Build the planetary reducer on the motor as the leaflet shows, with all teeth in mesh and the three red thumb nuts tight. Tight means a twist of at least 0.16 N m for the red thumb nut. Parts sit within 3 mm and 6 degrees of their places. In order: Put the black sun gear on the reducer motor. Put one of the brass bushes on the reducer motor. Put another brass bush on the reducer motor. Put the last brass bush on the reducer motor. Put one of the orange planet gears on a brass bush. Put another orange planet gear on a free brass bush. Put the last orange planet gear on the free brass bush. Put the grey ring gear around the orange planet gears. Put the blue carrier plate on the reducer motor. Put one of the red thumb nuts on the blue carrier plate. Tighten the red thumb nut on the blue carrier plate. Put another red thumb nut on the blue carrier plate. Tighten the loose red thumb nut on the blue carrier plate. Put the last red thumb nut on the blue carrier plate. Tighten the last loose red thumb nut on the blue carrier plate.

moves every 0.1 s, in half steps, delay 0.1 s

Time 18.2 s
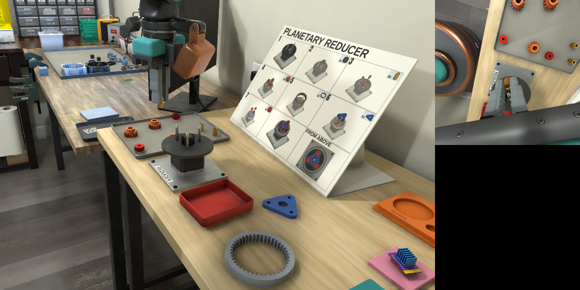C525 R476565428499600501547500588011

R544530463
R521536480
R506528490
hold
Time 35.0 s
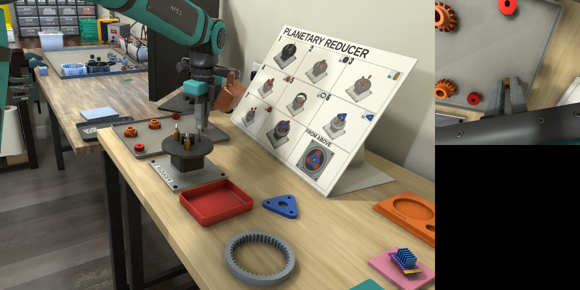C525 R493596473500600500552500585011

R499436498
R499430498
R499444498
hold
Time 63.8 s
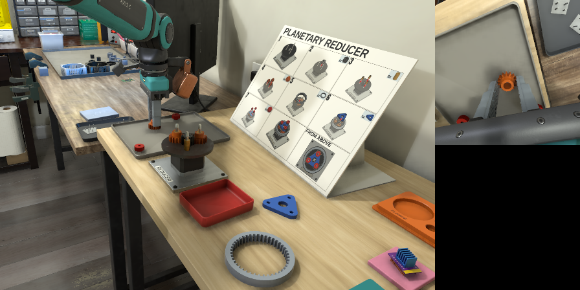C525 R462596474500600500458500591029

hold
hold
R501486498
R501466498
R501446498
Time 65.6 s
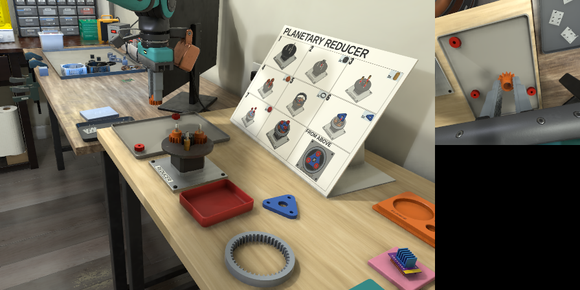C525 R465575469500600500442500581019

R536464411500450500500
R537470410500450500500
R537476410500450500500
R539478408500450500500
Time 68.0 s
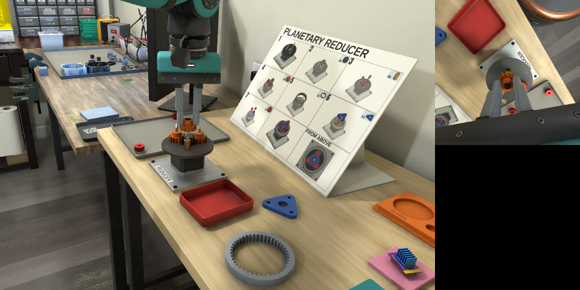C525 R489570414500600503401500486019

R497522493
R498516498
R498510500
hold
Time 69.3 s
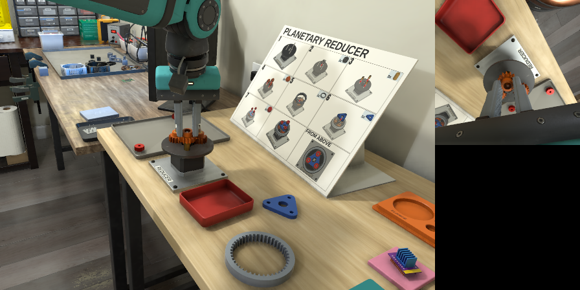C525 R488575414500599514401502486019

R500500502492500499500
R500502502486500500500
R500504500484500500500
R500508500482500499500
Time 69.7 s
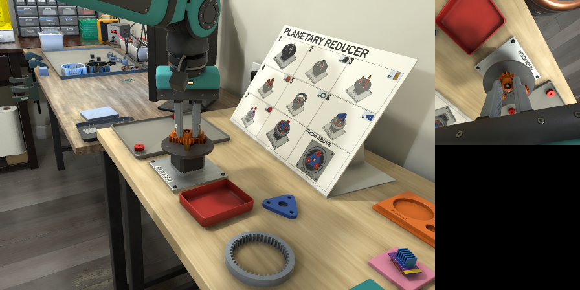C525 R488576414500600507401501486019

R498510498484500500500
R498514498
R499516496494500499500
R499516496
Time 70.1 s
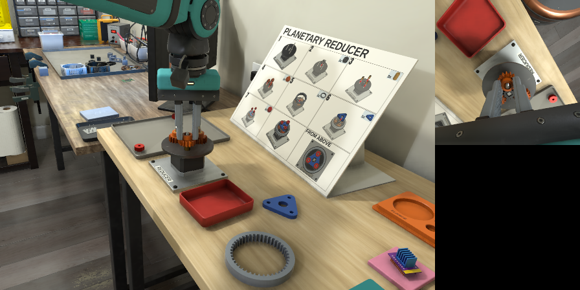C525 R488578414500600501401500486019

R498514498
R498510498
R498508498
hold
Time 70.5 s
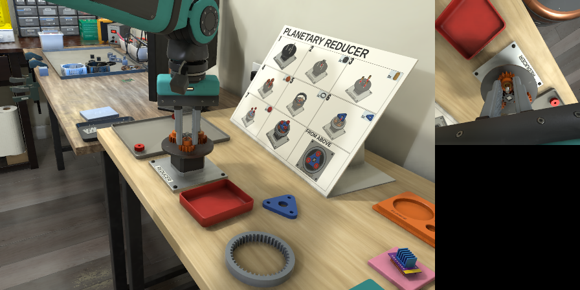C525 R488580414500600500401500485019

hold
hold
hold
R498500500500500500540
R498500500500500500540
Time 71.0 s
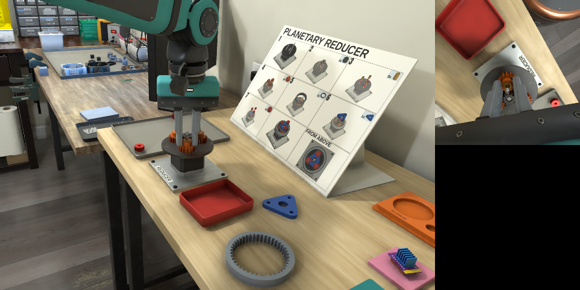C525 R488580414500600500401500485030

R498500500500500500540
R500498498500500500540
R500498498500500500540
R500498498500500500528
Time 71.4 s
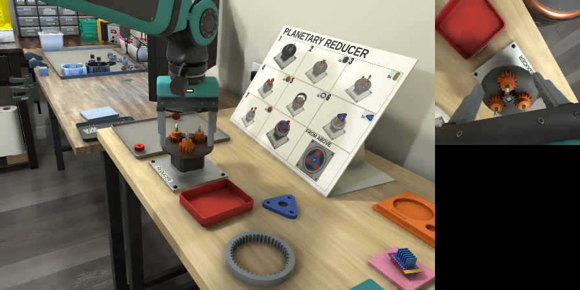C525 R488581414500600500401500485100

R498498498
hold
R498492498
R498468498
R501438496
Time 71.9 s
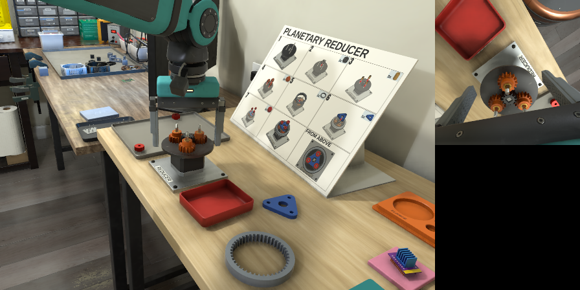C525 R488580414500600500401500485110

R504408488
R514394474
R531416442
R550448410500498500500
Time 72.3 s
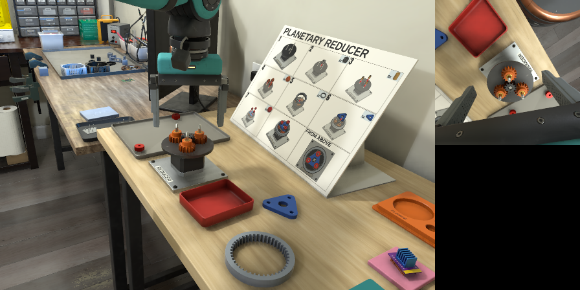C525 R490566411500600500401500485110

R565484386
R571506375
R575516370498498500500
R573522368498498500500
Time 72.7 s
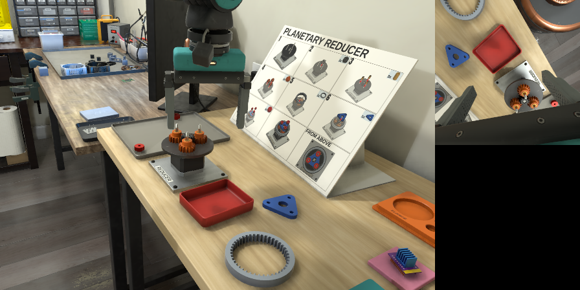C525 R501565393500600501401500485110

R574528366
R572532366498498498500
R568540367498498498500
R566550373498496498500
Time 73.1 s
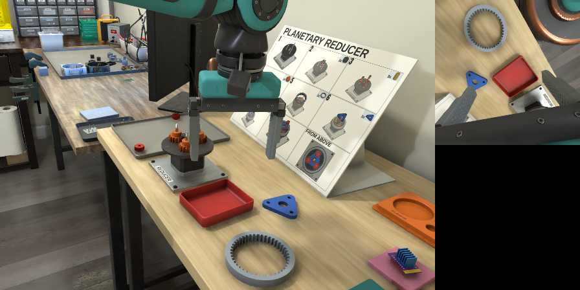C525 R512569373499600501401499483110

R557564388
R549580407
R532586437
R517584464498498500500
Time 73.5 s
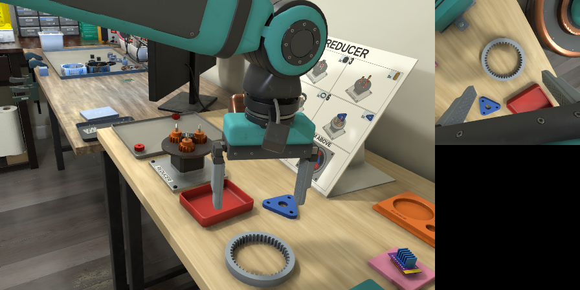C525 R520580358500600501402500482110

R505572485
R499556496
R498536500
R498518500
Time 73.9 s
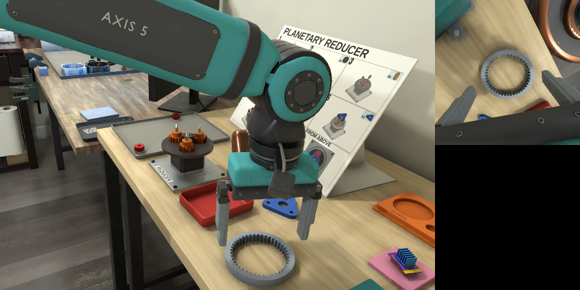C525 R521590356499600500402499481110

hold
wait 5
R498498502
hold
hold
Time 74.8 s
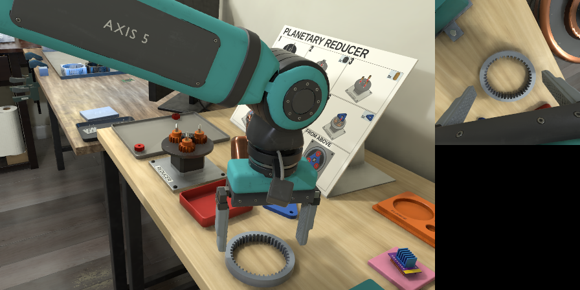C525 R521591356500600500402500481110

hold
hold
R498510502
R498522502
R497532504
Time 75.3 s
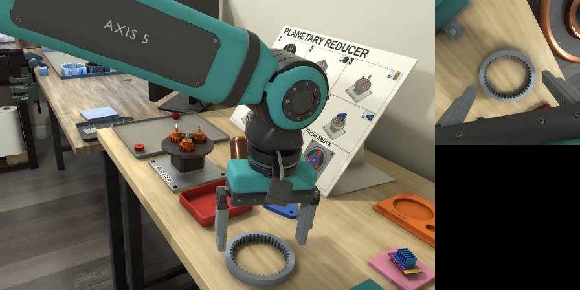C525 R521593356500600500402500481110

R498534502
R498530502
R498524500
R498516500
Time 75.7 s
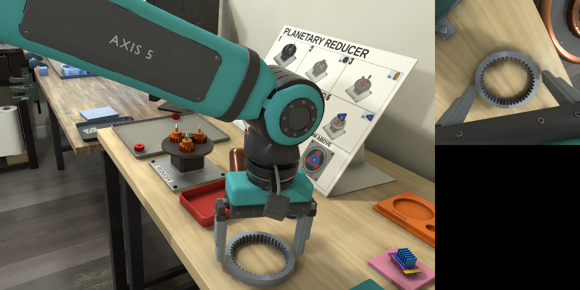C525 R521598357500600500402500481110

hold
hold
hold
hold
R498498500500500500460
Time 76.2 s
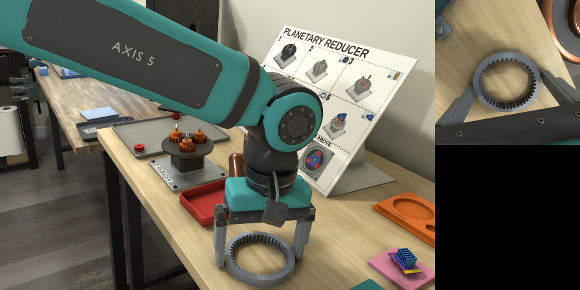C525 R521599357500600500402500481110

R498498500500500500460
R498498500500500500460
R498498500500500500490
R498488500500500500490
R498470500500500500490
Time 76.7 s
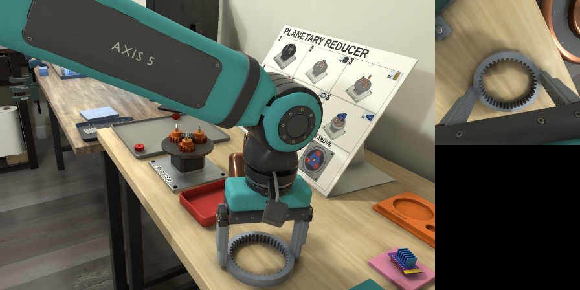C525 R521599357500600500402500481103

R498448500
R498432498
R498436498
R500456498
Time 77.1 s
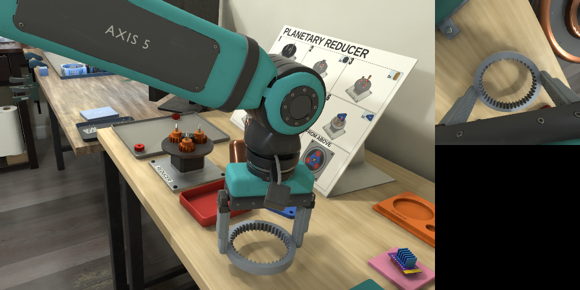C525 R521591356500600500402500481103

R500478500
hold
R498496500
hold
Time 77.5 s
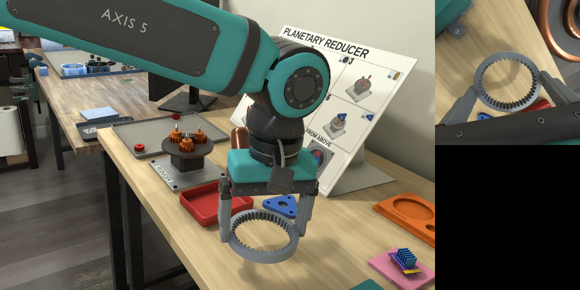C525 R521588357500600500402500481103

hold
R495470507
R488444518
R476424542500498498500
R463422566
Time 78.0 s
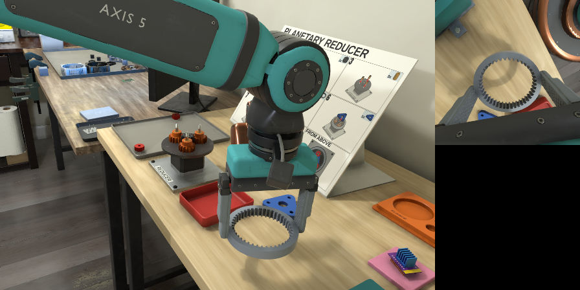C525 R520584358500600500402500481103

R452432591500496500500
R444444607
R440456618
R436464624502498500500
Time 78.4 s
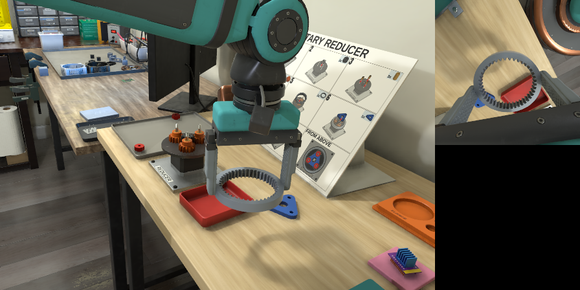C525 R513574371500600499402500480103

R437468626
R437468626502496500500
R437468624
R437468623
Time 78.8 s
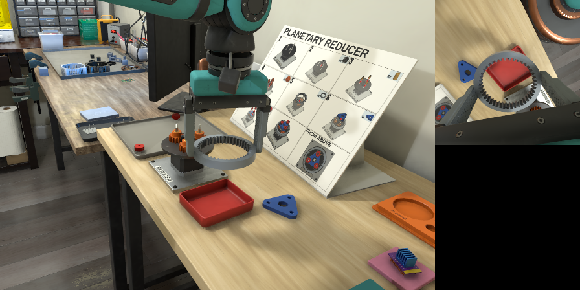C525 R504568391501600499402500479103

R436468623502498502500
R437472623502498502500
R441492614
R448518599502496500500
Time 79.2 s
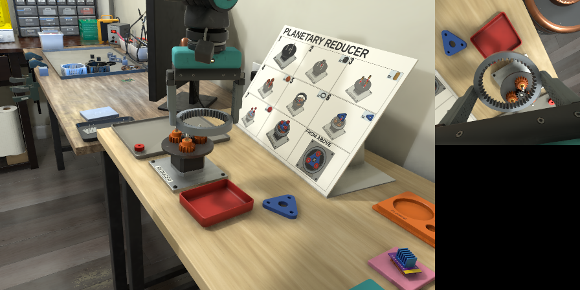C525 R494564409500600499403500477103

R462546567
R477564536
R488564514
R495552505
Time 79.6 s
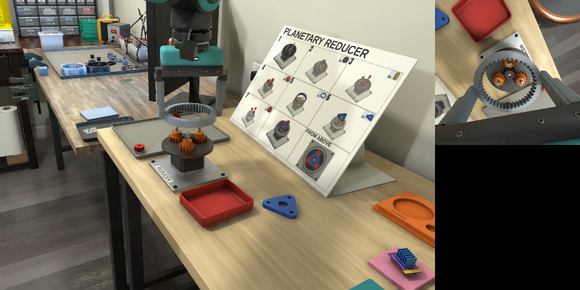C525 R489571420500600500403500476103

R498532501
R498516500
hold
hold
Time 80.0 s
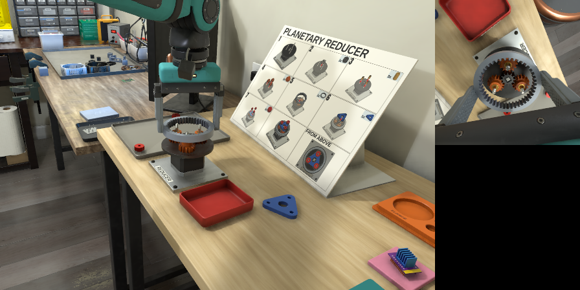C525 R488576421500600500403500476103

hold
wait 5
R499502498
R499506498
R499510498
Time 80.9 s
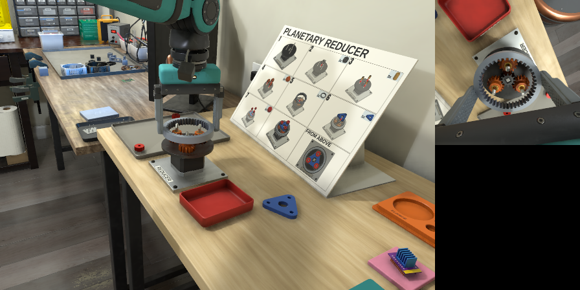C525 R488577421500600500403500476103

R499510498
hold
R498502500
hold
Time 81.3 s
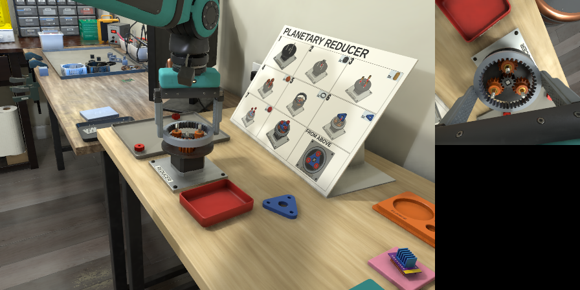C525 R488578421500600500403500476103

hold
R500498498
hold
R499502498
R497508497
R497510497
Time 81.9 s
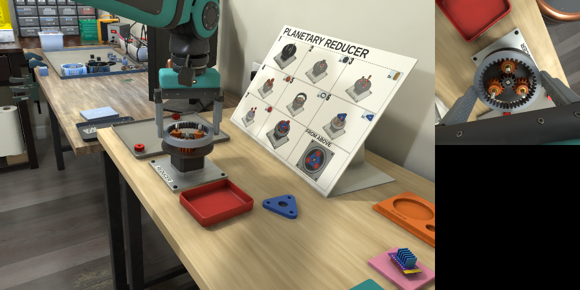C525 R488579421500600500403500476103

R499510498
R500508498
R500508498
R499508498
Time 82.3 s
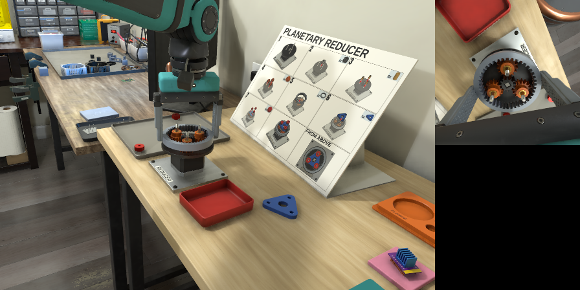C525 R488581421500600500403500476103

R499508498
R499508498
R499506498
hold
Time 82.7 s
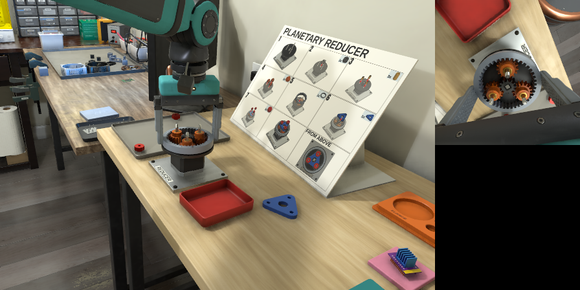C525 R488582421500600500403500476103

hold
R499500498
hold
hold
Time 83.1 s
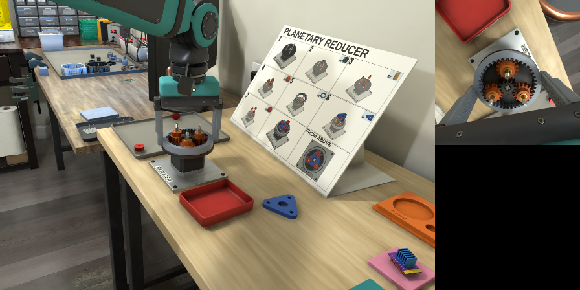C525 R488583421500600500403500476103

R499500498500500500514
hold
hold
hold
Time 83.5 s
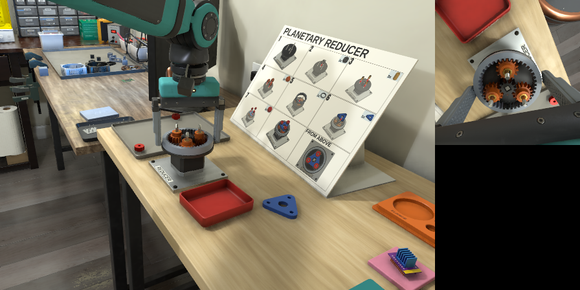C525 R488583420500600500403500476110

R499480498
R499452498
R503416497500502500500
R510390494500504500500
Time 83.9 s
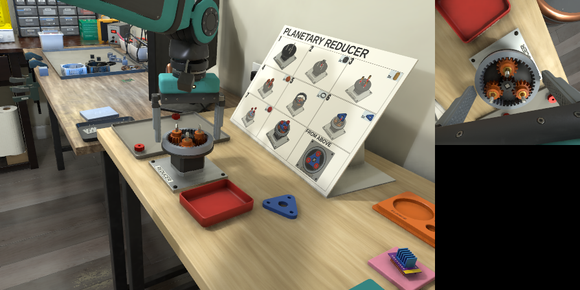C525 R488578420500600500403500476110

R532394479500510500500
R566424456500514500500
R597464436500518500500
R620498427500518500500
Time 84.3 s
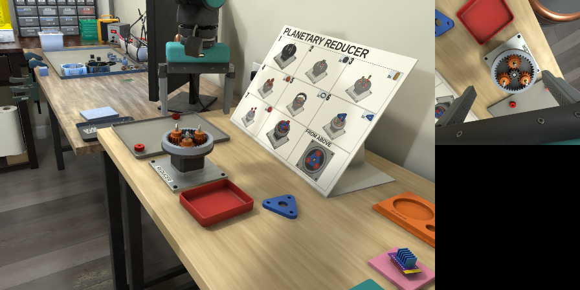C525 R496565416499600500402500482110

R626518424500520500500
R624530420500520498500
R620538417498520498500
R617546418498518498500
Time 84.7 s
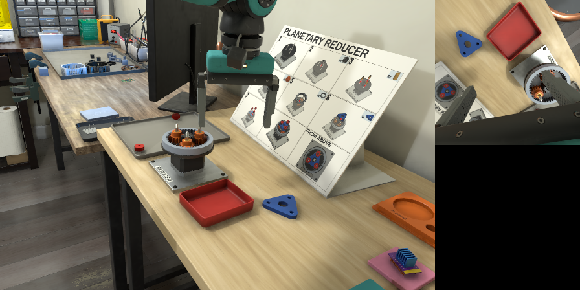C525 R515568404499600501400499492110

R608562424498518498500
R596580433498520498500
R572590448500518498500
R544592466500518498500
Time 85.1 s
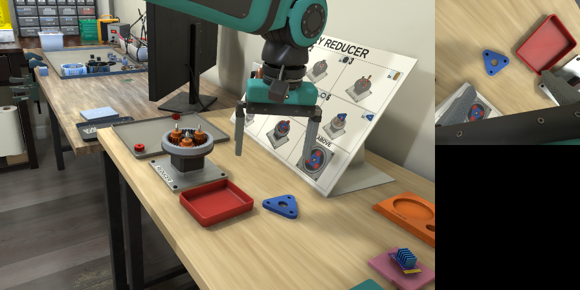C525 R531579394499600500400499502110

R522584483
R506568494500508498500
R500548498
hold
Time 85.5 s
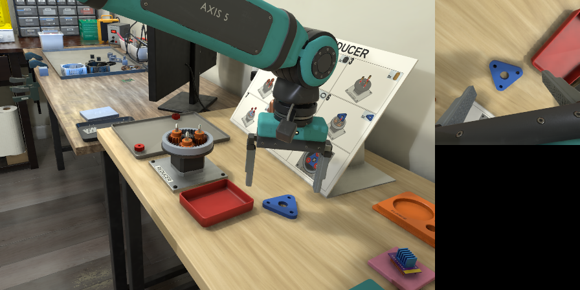C525 R534591392500600500400500508110

R498510500
hold
hold
hold
R500508500500500500470
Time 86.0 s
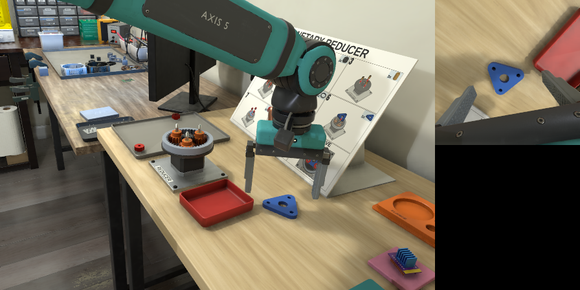C525 R533592392500600500400500508110

R500520500
R500530500
R500532498
R498528498
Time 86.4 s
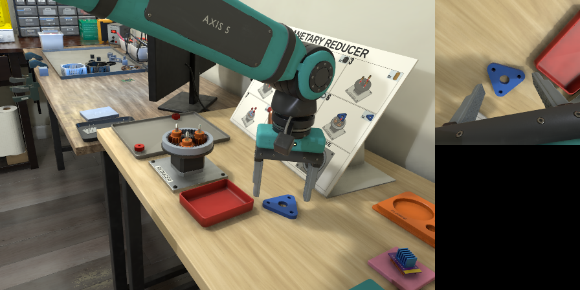C525 R534595392500600500400500508080

R498524500
R498516500
hold
hold
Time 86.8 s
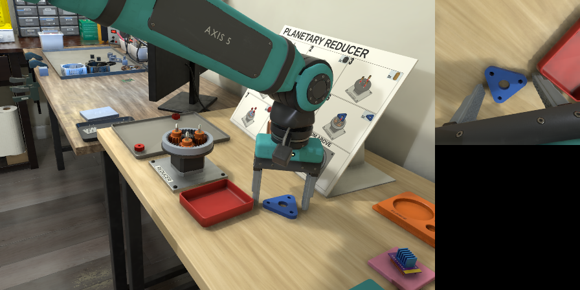C525 R534599392500600500400500508080

hold
hold
R498498500500498500460
R498498500500498500460
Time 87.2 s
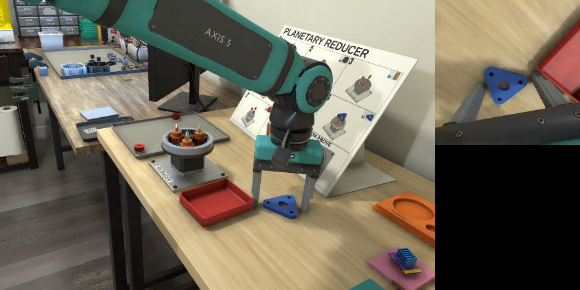C525 R534600392500600500400500508068

R498498500500500500460
R500498498500500500490
R500486498500500500490
R500468498500500500490
R498446498
